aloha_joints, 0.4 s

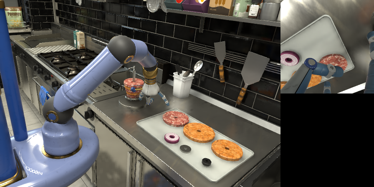R joints 45 41 63 103 -44 53 6, 553 9 122, 16 5 -99, 87 47 16, 124, tips 0 25 115, 80 46 142, -80 46 142. Torso joints 591. Base. Camera -184 -760 673, 59 69 -41, 78 -63 6
[0.790, 0.711, 1.092, 1.797, -0.768, 0.928, 0.098, 0.87, 0.000, 0.025, 0.115, 0.080, 0.046, 0.142, -0.080, 0.046, 0.142, 0.591, 0.000, 0.000, 0.000]

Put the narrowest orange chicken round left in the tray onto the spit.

[0.941, 0.835, 1.067, 1.652, -0.800, 1.047, -0.293, 0.87, 0.000, 0.025, 0.115, 0.080, 0.046, 0.142, -0.080, 0.046, 0.142, 0.591, 0.000, 0.000, 0.000]
